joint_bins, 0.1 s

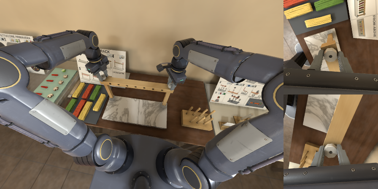R joints -31 23 -7 95 -16 72 96, 430 -93 274, 0 0 -100, 91 41 0, 30. L joints 5 12 3 95 -22 73 -108, 431 304 277, 1 1 -100, 93 -38 0, 36. Torso joints 529. Base. Camera 43 12 731, 55 9 -83, 16 -99 0

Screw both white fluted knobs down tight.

128 128 128 128 128 128 128 42 127 128 128 128 127 128 129 118 128 128 128 128
